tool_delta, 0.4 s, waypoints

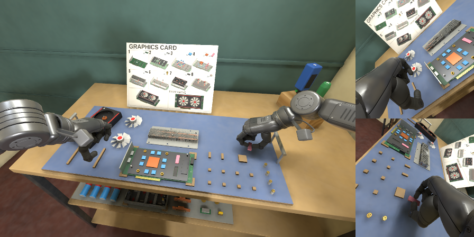R 247 477 363, -2 100 -6, -94 0 35, 2, tips 18 34 106, 18 57 108, 7 45 63, -10 42 56, -22 42 51. L -236 393 301, 0 100 0, -27 0 -96, 26, tips 16 -18 107, 16 -75 107, 6 -44 74, -10 -40 66, -21 -39 59. Base. Camera 515, -1 68 74, 100 2 0

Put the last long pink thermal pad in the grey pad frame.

R590619503501500490498t501505497i501495497m500500500r500500500l501499501 L499500500500500500500t500500500i500500500m500500500r500500500l500500500 B500500500
